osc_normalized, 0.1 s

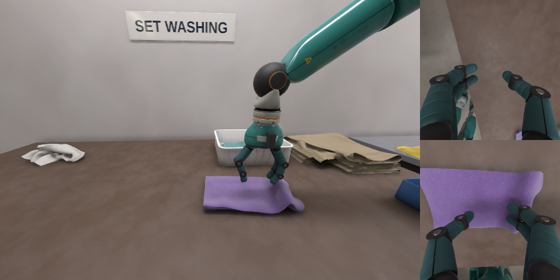R 328 -371 62, 0 0 -100, -64 -77 0, 58, tips 0 -38 146, 12 37 146, -12 37 146. L 604 258 217, 20 3 -98, 64 -76 11, 44, tips 0 31 145, 12 -30 147, -12 -30 147. Base. Head -42 20. Camera 177 -62 281, 70 -63 -34, -67 -74 0

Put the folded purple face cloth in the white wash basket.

[0.012, 0.014, -0.036, 0.000, 0.000, 0.000, 0.09, 0.000, 0.000, 0.000, 0.000, 0.000, 0.000, 0.000, 0.000, 0.000, 0.000, 0.000, 0.000, 0.000, 0.000, 0.000, 0.30, 0.000, 0.000, 0.000, 0.000, 0.000, 0.000, 0.000, 0.000, 0.000, 0.000, 0.000, 0.000, 0.000, 0.000]
